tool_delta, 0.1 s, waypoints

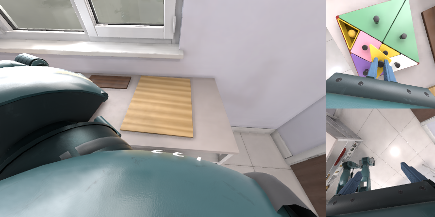R 461 215 -127, 0 100 0, 77 0 -64, 110. L -466 413 392, -16 98 14, 66 0 75, 16. Base. Head 40 50. Camera 524, 0 77 64, 100 0 0

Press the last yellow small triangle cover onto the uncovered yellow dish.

R500500500500500500500 L516468504501500495484 B500500500 E497500
